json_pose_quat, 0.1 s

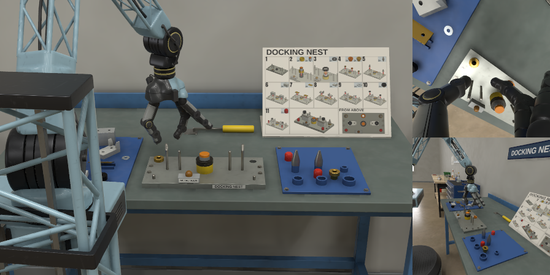R 581 -130 97, 1 0 -100, 62 -78 1, 40, tips 0 -33 176, 30 123 158, 0 30 178, -30 122 160. Base. Camera -911 -462 750, 91 13 -40, 14 -99 -1
{"arm": {"position": [0.581, -0.130, 0.097], "rotation": [0.002, 0.944, 0.330, 0.003], "gripper": 0.040, "thumb": [0.000, -0.033, 0.176], "index": [0.030, 0.123, 0.158], "middle": [0.000, 0.030, 0.178], "ring": [-0.030, 0.122, 0.160]}, "base": [0.000, 0.000, 0.000]}

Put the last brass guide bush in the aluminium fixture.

{"arm": {"position": [0.578, -0.180, 0.125], "rotation": [-0.002, 0.927, 0.375, 0.001], "index": [0.030, 0.125, 0.157], "ring": [-0.030, 0.125, 0.157]}}
